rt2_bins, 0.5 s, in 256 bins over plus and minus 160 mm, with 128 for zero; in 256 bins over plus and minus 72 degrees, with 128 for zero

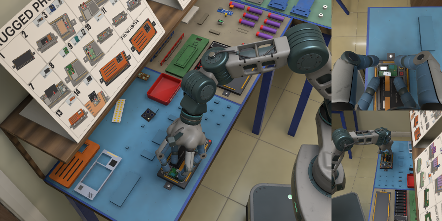R 526 40 66, 21 45 -87, 38 -86 -35, 49, tips 0 -34 157, 34 0 157, 0 34 157, -34 0 157. Base. Camera 434 551 1061, 12 -58 -81, -99 -10 -8

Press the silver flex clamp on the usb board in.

0 114 104 137 128 128 119 219 128 138 128 118 128 128 128 118 128 138 128 128 128 128 128
